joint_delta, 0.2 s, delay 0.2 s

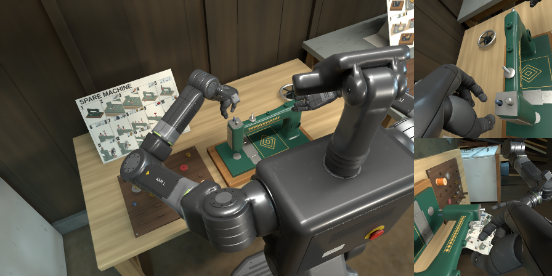R joints 8 62 -7 122 -74 53 85, 400 -214 280, 66 32 -68, -27 94 19, 10, tips 15 29 124, 15 64 125, 6 43 75, -10 40 66, -22 39 59. L joints 66 27 -58 100 68 -75 4, 479 16 283, 1 0 -100, -52 85 0, 12, tips 15 -28 124, 15 -66 125, 6 -44 74, -10 -40 66, -21 -39 59. Torso joints 372. Base. Camera -245 318 1036, 64 -18 -75, -36 -93 -8

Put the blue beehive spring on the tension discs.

R499500501499502501498501t500500500i499501501m500500500r500500499l500500500 L473582530561513505510501t500499500i500501500m500500500r500500500l500500500 B500500500
